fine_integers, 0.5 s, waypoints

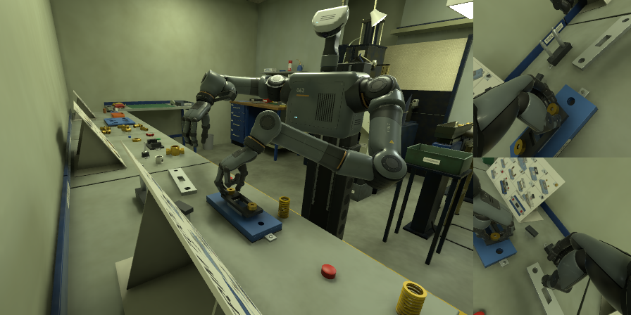R 563 -177 1037, 1 1 -100, 96 27 1, 32, tips 17 22 124, 26 71 125, 6 71 124, -13 40 67. L 563 0 923, -1 1 -100, -92 40 1, 25, tips 17 -28 122, 26 -69 124, 6 -70 124, -13 -40 65. Base. Camera 998 480 1232, -65 -69 -31, -73 68 2
56324,-17731,103672,19007,24998,127,3184,1694,2232,12373,2569,7072,12452,560,7060,12437,-1310,4015,6662,56302,17,92257,17184,-26220,-174,2481,1741,-2831,12219,2557,-6926,12382,560,-6998,12377,-1316,-4050,6515,0,0,0

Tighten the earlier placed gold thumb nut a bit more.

56345,-17738,103709,19005,24996,130,3167,1703,2221,12373,2540,7068,12471,560,7076,12443,-1314,4014,6672,56387,-302,92278,24957,-19103,-104,3276,1701,-2213,12370,2562,-7136,12508,560,-7108,12470,-1313,-4047,6584,-3,0,3
